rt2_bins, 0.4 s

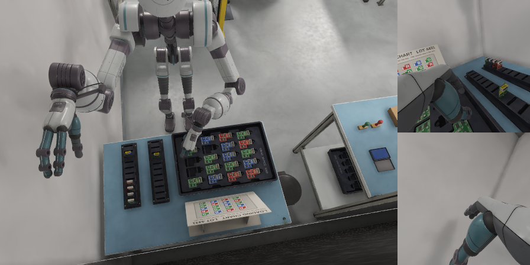R 931 -234 903, 81 0 -59, 59 -1 81, 119, tips 21 -14 152, 30 130 154, 6 130 154. L 640 52 127, 12 -38 -92, -97 13 -18, 26, tips 21 -26 153, 22 -91 155, 8 -54 92. Base. Camera 1155 101 1582, -40 3 -92, 5 100 2

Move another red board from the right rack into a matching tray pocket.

0 128 128 128 128 128 128 0 128 128 128 128 128 128 128 128 128 147 80 131 172 105 93 198 128 128 128 128 128 128 128 128 128 128 128 128
